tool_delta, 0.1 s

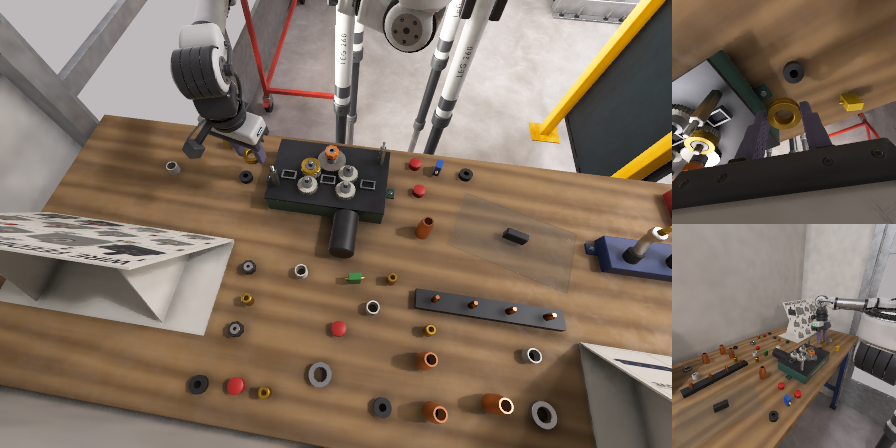R -179 529 430, 6 99 15, -92 0 39, 38. Base. Camera 609, 0 90 44, 100 0 0

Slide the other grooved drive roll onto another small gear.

R487452485501500499491 B500500500
